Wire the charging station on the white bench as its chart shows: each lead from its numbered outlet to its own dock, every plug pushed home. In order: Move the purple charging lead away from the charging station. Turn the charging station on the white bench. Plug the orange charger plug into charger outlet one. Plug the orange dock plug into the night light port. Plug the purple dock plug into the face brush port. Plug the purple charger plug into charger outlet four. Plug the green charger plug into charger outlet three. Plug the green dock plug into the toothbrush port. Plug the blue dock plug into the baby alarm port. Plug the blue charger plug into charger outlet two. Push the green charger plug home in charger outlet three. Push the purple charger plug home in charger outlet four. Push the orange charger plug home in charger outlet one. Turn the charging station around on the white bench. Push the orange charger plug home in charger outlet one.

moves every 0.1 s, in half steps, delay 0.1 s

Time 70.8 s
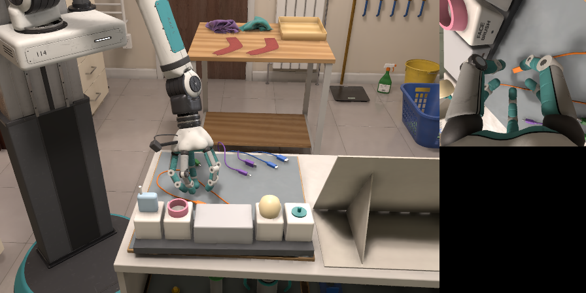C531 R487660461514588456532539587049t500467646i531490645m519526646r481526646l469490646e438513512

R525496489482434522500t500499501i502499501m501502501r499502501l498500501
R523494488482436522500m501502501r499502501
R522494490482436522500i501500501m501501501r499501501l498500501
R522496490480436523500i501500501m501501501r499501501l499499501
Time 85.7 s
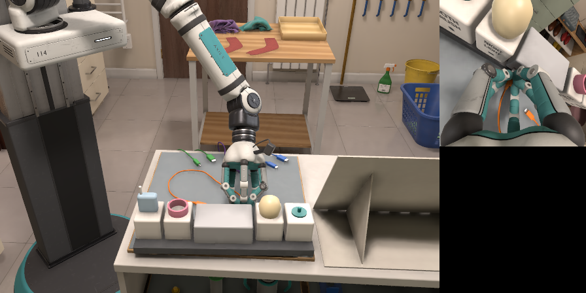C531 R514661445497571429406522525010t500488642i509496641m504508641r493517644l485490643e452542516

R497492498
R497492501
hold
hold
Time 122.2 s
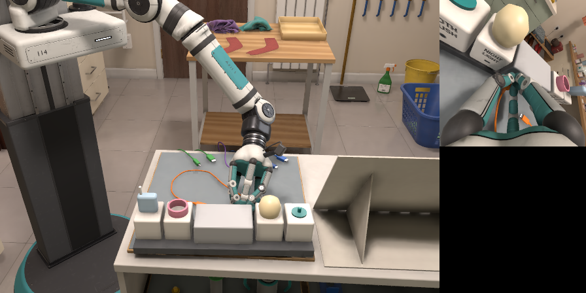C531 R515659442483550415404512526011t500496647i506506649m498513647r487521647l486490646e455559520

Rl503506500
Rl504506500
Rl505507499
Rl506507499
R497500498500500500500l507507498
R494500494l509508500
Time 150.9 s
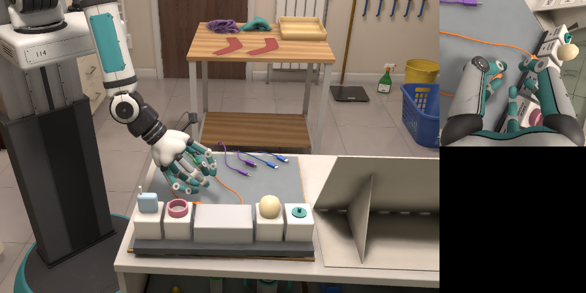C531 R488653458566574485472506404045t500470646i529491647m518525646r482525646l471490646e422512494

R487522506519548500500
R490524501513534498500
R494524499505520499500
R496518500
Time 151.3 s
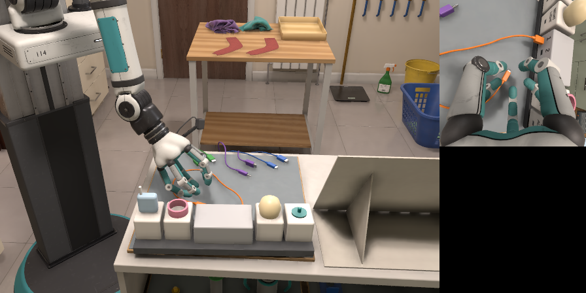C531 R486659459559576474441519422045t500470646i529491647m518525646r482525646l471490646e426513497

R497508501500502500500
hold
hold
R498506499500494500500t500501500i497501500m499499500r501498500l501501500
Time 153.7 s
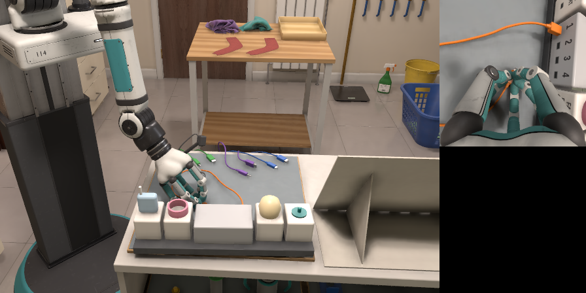C531 R486669459559577475441520422006t500491643i510497643m504507643r494515644l487492644e430523493

Rm496494496
hold
hold
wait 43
R498492499
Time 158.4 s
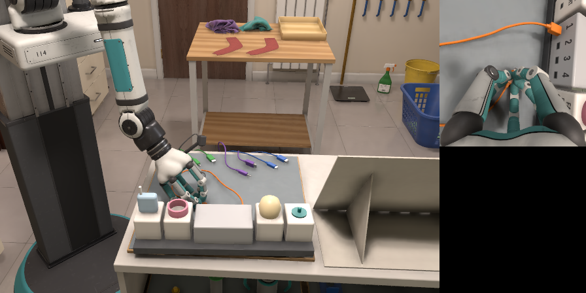C531 R486669459559577475441520422006t500491643i510497643m504507643r494515644l487492644e430523493

R497484498
R496474500
R497468501
R500476500
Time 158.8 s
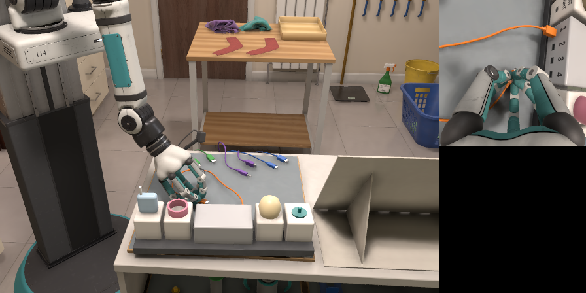C531 R486666459559577475441520422006t500491643i510497643m504507643r494515644l487492644e429520494

hold
hold
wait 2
R497490501
R497480501
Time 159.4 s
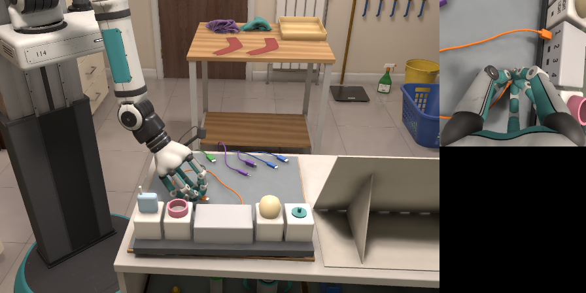C531 R486664459559577475441520422006t500491643i510497643m504507643r494515644l487492644e428518495

R497470501497494501500
R501462498493484500500
R507464497488470500500
R512472495483458501500
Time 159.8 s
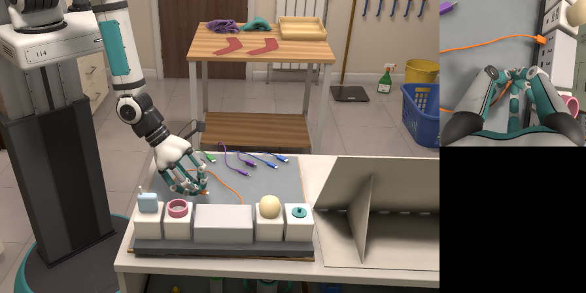C531 R487658459560576476445518418006t500491643i510497643m504507643r494515644l487492644e426514496

R515482495476446502500
R518488492471438501500
R519492495468436502500
R521494496467434501500
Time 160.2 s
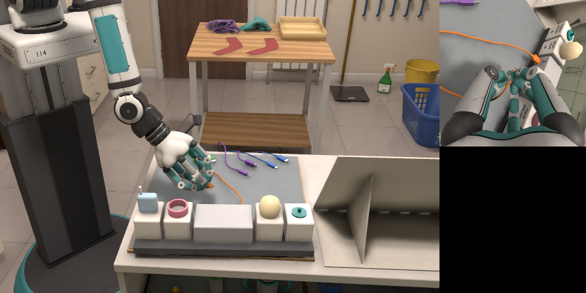C531 R491654458566574488480501402006t500491643i510497643m504508643r494515644l487492644e423513494

R521494496467432501500
R520494493467434501500
R519494495467434501500
R519494495467436501500
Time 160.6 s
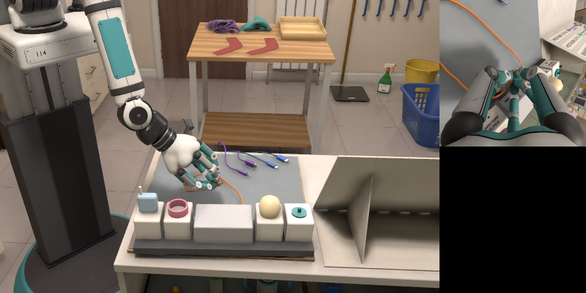C531 R496653457567574502529476407006t500491643i510497643m504508643r494515644l487492644e423516491

R519496495466436503500
R518498497466436503500
R518496497466438503500
R518496497466438503500
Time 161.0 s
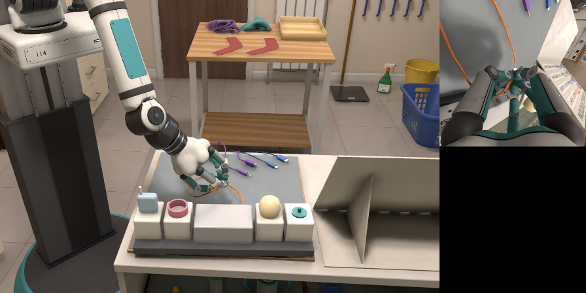C531 R500653457562577515568457441006t500491643i510497643m504508643r494515644l487492644e424520490

R518498497466436503500
R519498495465434505500
R519496495464436506500
R520496498465436507500
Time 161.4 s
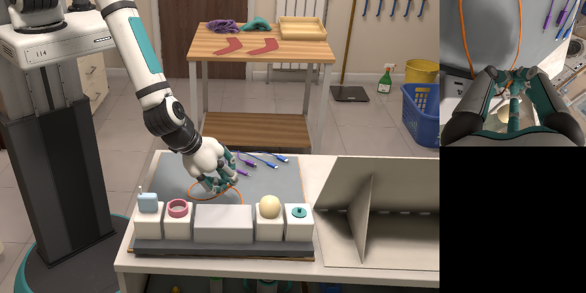C531 R505653456551584521586450492006t500491643i510497643m504508643r494515644l487492644e427523491

R519496500464434509500t500505497m496493495r504489494
R520496498463434511500
R520496498463434511500
R518498497465434512500
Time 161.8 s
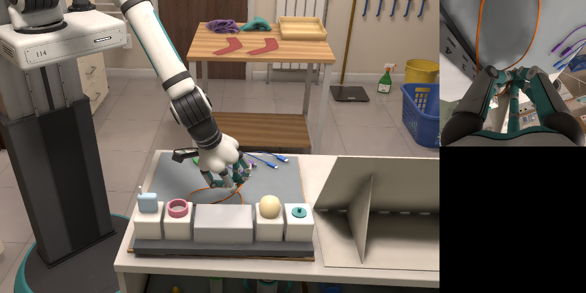C531 R509653455534592519579461547006t500491643i510497643m504507643r494515644l487492644e432526494

R518498497466434515500
R520496498465436516500
R518496501465436516500
R518496501465436519500
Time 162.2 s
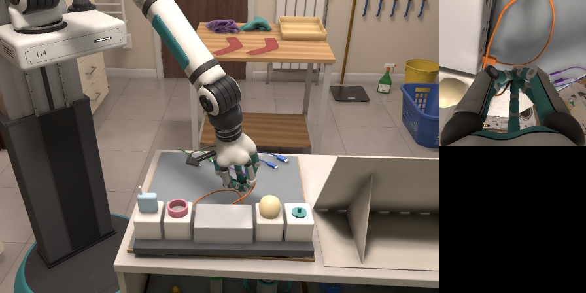C531 R513653454518598507548485587006t500491643i510497643m504507643r494515644l487492644e438529499

R519498500466436522500
R519500500466436522500
R516502500467438524500
R516502500467438524500
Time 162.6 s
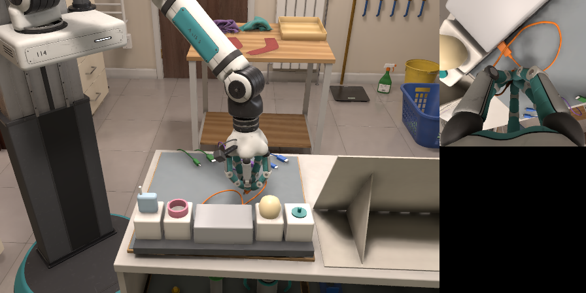C531 R517653453504599487501513599006t500491643i510497643m504507643r494515644l487492644e444532506

R518506501468440527500
R518508501466440529500
R518508501465440531500
R516508500467442532500
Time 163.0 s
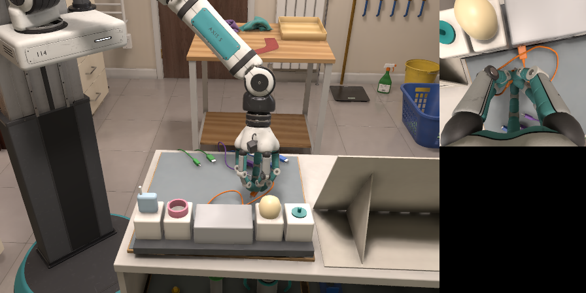C531 R521655453495593463453531583006t500491643i510497643m504507643r494515644l487492644e449537512

R516508500467444532500
R514510499467446532500
R512512495471454529500
R510514492477462523500
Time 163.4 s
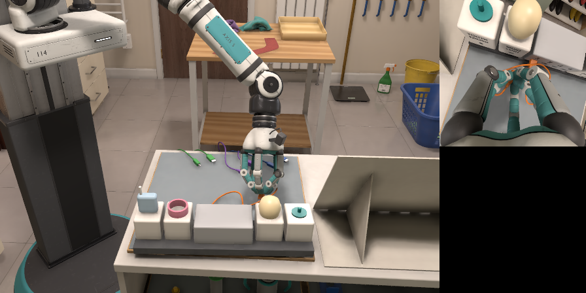C531 R526657452495580440417530546006t500491643i510497643m504507643r494515644l487492644e453544519

R505516487484476516500
R500514484490486508500
R499510486495494504500
R496506491
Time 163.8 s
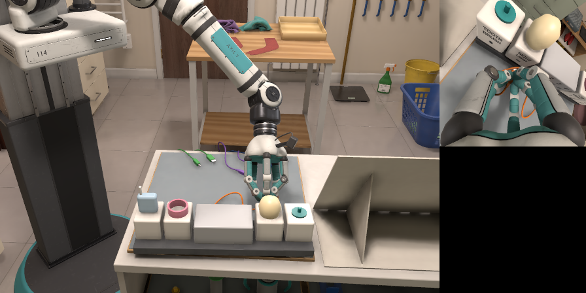C531 R528660449498571429406523525006t500491643i510497643m504507643r494515644l487492644e454550520

hold
R498498499
hold
hold
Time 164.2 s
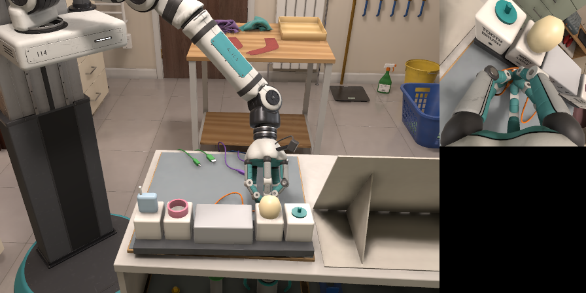C531 R528661448498570429405522524006t500491643i510497643m504507643r494515644l487492644e454552520

hold
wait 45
R497500493
R498504487
R498504487
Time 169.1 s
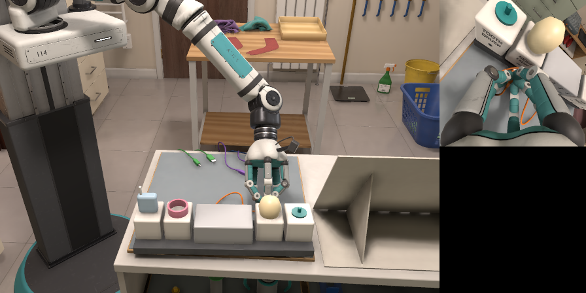C531 R528662447498570429406522524006t500491643i510497643m504507643r494515644l487492644e454553519

R498502492
R498498496
R497498498
hold
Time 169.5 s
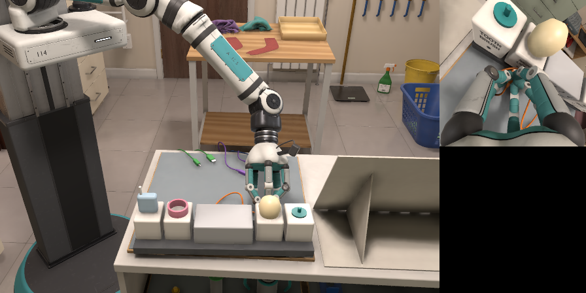C531 R528663445498570429406522524006t500491643i510497643m504507643r494515644l487492644e454555518

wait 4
R496498500
R497498498
hold
hold
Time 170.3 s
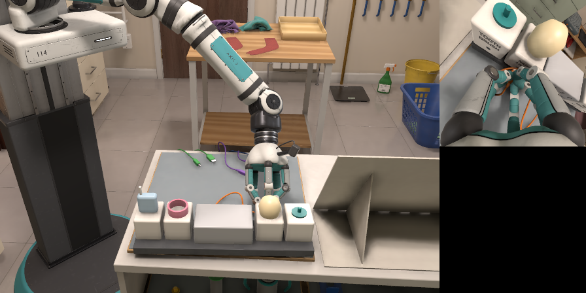C531 R528663445498570429406522524006t500491643i510497643m504507643r494515644l487492644e454555518

hold
hold
R497494498
R497492498
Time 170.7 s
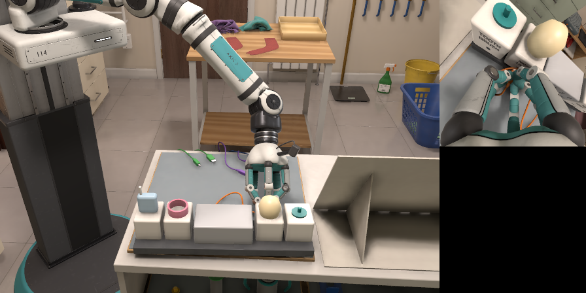C531 R528663445498570429406522524006t500491643i510497643m504507643r494515644l487492644e454555518

R497490498
R497492498
R497492498l508507495
R497490498
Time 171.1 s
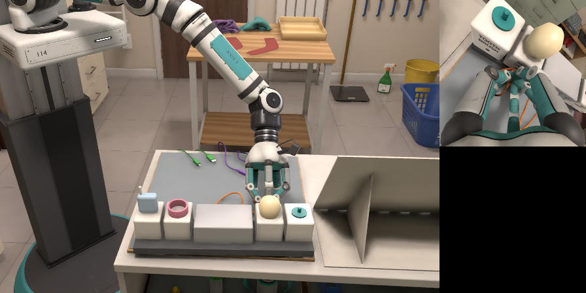C531 R528661444498570429405522524006t500491643i510497643m504507642r494515644l487492644e454554518

R498490499
R497492501
R497494501m497494496
hold
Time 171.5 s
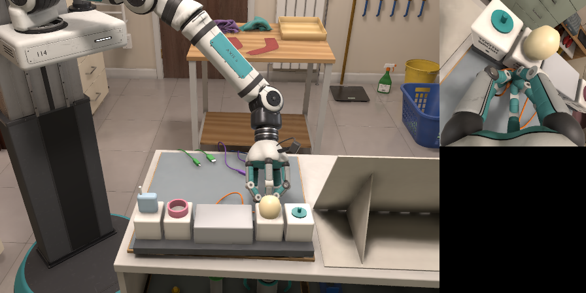C531 R528660444498570429406522524006t500491643i510497643m504507642r494515644l487492644e454553518

hold
hold
hold
R497498498
R496498495
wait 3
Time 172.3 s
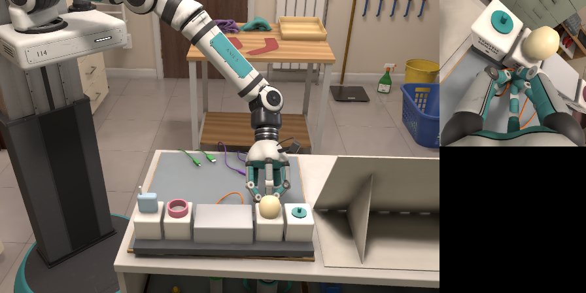C531 R528660444498570429405522524006t500491643i510497643m504507642r494515644l487492644e454553518

R496498495
hold
hold
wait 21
R496498514
